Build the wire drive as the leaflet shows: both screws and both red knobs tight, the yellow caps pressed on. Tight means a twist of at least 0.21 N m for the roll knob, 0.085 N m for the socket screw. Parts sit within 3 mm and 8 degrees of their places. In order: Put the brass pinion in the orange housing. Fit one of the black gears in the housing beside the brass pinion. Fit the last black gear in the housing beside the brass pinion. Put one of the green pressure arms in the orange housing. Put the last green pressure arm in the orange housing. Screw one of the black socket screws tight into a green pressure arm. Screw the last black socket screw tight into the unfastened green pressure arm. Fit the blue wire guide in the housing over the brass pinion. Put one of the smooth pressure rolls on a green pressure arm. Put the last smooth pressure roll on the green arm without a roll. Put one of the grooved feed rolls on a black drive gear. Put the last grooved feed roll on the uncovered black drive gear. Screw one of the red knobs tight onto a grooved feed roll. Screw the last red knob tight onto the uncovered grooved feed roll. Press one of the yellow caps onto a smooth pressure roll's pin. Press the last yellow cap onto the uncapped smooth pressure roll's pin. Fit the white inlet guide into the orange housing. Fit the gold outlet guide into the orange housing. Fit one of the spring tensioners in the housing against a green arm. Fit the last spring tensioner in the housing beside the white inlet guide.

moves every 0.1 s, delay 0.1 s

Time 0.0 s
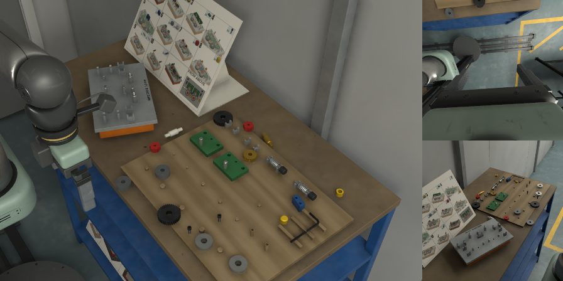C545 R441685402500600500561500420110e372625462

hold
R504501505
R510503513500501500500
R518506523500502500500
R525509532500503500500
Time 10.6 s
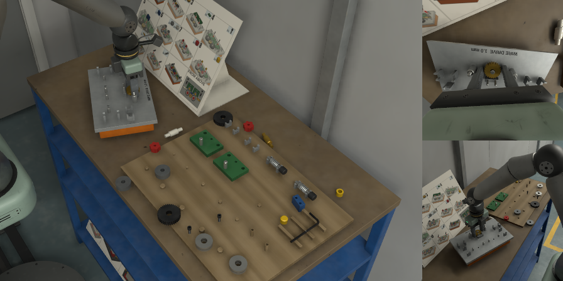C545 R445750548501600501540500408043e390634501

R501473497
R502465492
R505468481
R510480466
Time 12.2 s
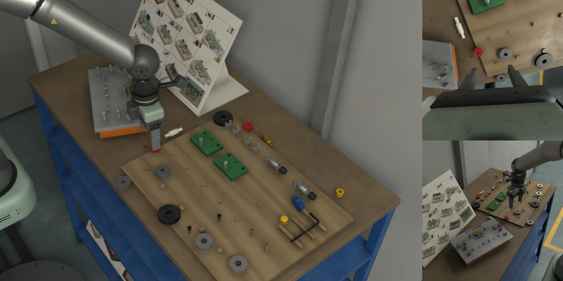C545 R465739480500600501544501410069e392629477

R515511450
R515508449
R515506450500499500500
R515505452
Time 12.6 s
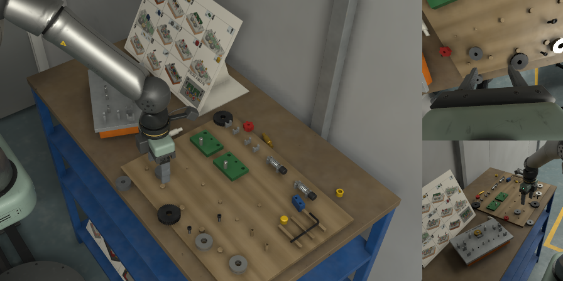C545 R472743458500600500545500410069e401633472

R512507461
R507510475
R503509489
R501504497
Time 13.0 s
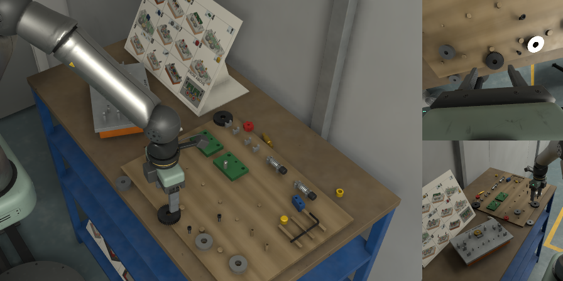C545 R477747444499600500545501411069e407637468

hold
hold
R500510500
R500519499
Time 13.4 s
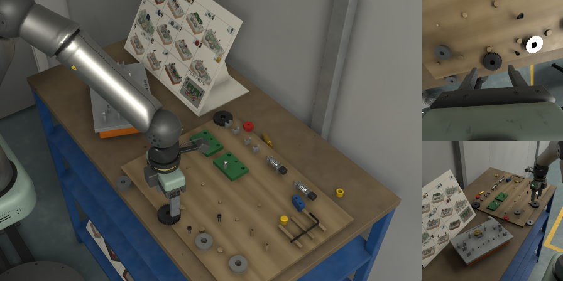C545 R477747443500600500545500411069e407637468

R500522500
R500520500
R500518500
R500516500
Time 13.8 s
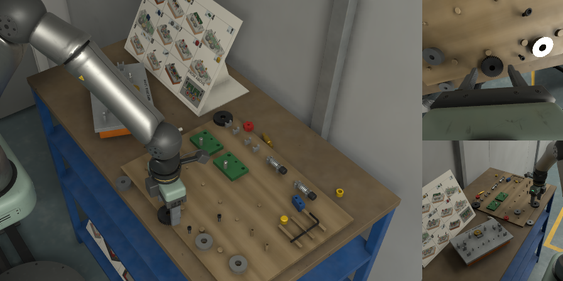C545 R477758443500600500545500411069e413640467

R499509500
hold
R500500500
R501500500500499500474
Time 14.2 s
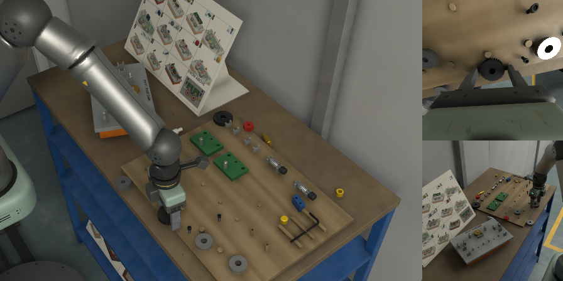C545 R477760443500600500545500411069e414641467

hold
hold
hold
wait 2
R499489500
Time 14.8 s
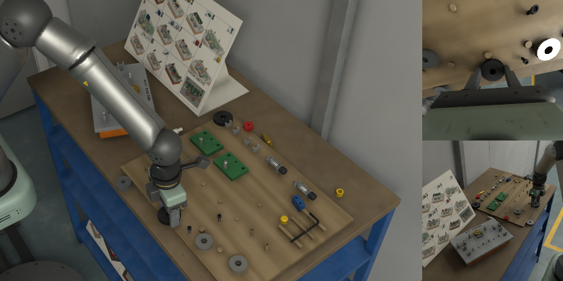C545 R477760443500600500546500411051e414641467

R499478502
R496473512500499499500
R494474524500497500500
R491479533500494500500
